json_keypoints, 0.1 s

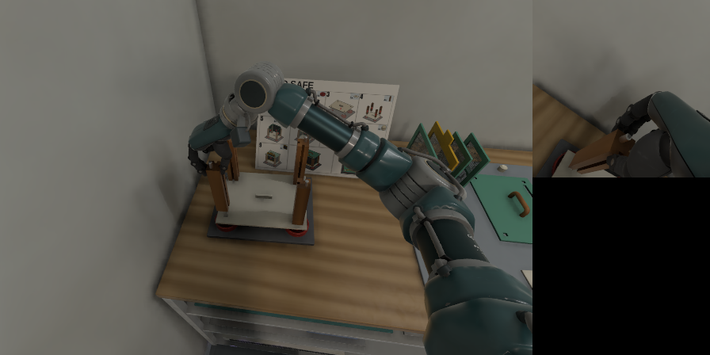R 526 51 240, -1 1 -100, 22 97 1, 18, tips 15 30 124, 23 63 125, 6 64 125, -10 43 56, -22 42 51. Base. Head -8 49. Camera 132 -13 655, 65 -9 -76, -14 -99 0
{"arm": {"points": [527.6, 49.2, 360.5, 522.2, 32.3, 240.3, 530.8, 69.2, 240.7], "thumb": [14.8, 30.5, 123.9], "index": [22.6, 63.4, 125.3], "middle": [6.1, 63.5, 124.9], "ring": [-10.2, 42.7, 56.3], "little": [-21.6, 41.6, 51.3]}, "base": [0.0, 0.0, 0.000], "head": [-0.139, 0.856]}

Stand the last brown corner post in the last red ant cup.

{"arm": {"points": [526.9, 49.3, 357.1, 523.1, 39.7, 237.0, 528.4, 62.1, 237.3], "thumb": [18.6, 58.5, 112.9], "index": [21.3, 48.1, 119.9], "middle": [5.3, 50.7, 119.5], "ring": [-10.6, 42.3, 55.7], "little": [-21.2, 41.6, 51.4]}, "base": [0.0, -0.1, 0.000]}
